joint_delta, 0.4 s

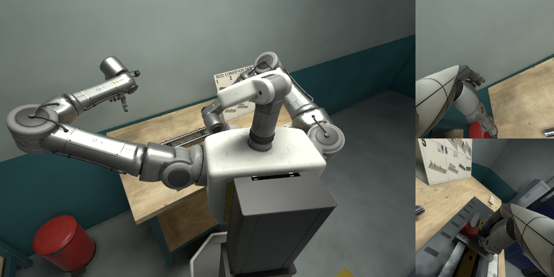R joints 110 15 -110 103 -86 95 -13, 453 -37 61, 5 -17 -98, 41 -89 17, 1, tips 17 42 132, 24 58 133, 7 61 135, -11 46 60. L joints -16 113 26 124 77 -74 78, 526 512 299, 0 0 -100, -82 -57 0, 104, tips 9 10 133, 25 -112 135, 6 -113 135, -11 -113 131. Torso joints 704. Base. Camera -350 192 815, 74 -8 -66, -11 -99 -1

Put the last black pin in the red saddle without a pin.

R509508506505506505495499t495502499i501500501m500498499r500499501 Lt500500500 B500500500
